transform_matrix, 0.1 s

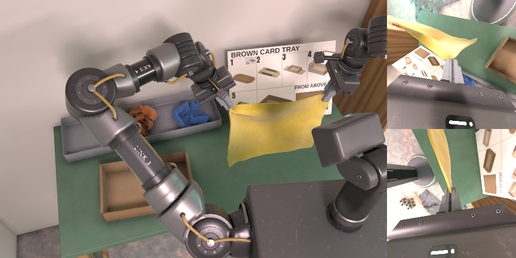R 487 -120 377, 4 20 -98, 100 2 5, 3. L 478 171 376, 2 -47 -88, -20 86 -47, 3. Base. Camera -242 295 1203, 61 -2 -79, -6 -100 -2
right matrix: -0.033 0.999 0.042 0.487 0.979 0.024 0.200 -0.120 0.199 0.048 -0.979 0.377; gripper: 0.003
left matrix: -0.979 -0.204 0.019 0.478 -0.189 0.861 -0.473 0.171 0.080 -0.466 -0.881 0.376; gripper: 0.003
base: 0.000 0.000 0.000

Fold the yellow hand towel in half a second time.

right matrix: 0.001 0.999 0.047 0.482 0.982 -0.010 0.187 -0.123 0.187 0.046 -0.981 0.378
left matrix: -0.979 -0.205 0.018 0.482 -0.188 0.855 -0.484 0.173 0.084 -0.477 -0.875 0.376; gripper: 0.002
